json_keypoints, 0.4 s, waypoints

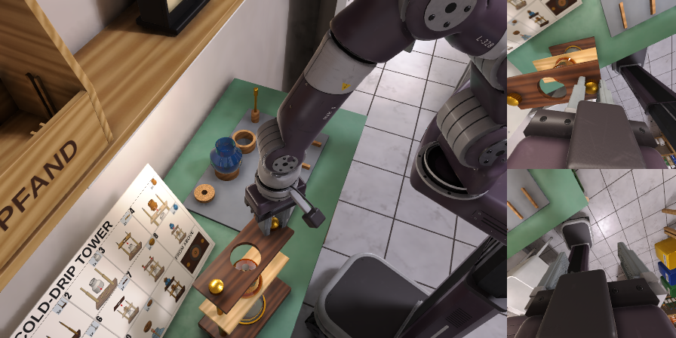R 336 -241 334, 0 0 -100, 0 -100 0, 94. L 262 438 297, 0 0 -100, -32 -95 0, 25. Base. Camera 35 754 959, 41 -46 -79, -74 -67 1
{"right": {"points": [336.2, -240.6, 453.8, 336.0, -183.6, 333.8, 336.0, -297.6, 333.8]}, "left": {"points": [261.9, 438.6, 416.5, 255.2, 417.0, 296.5, 269.5, 460.0, 296.6]}, "base": [0.0, 0.0, 0.000]}

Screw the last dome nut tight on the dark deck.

{"right": {"points": [336.4, -241.5, 453.4, 336.3, -184.4, 333.5, 336.3, -298.4, 333.4]}, "left": {"points": [261.7, 439.5, 416.2, 250.4, 425.2, 296.2, 273.5, 453.1, 296.2]}}
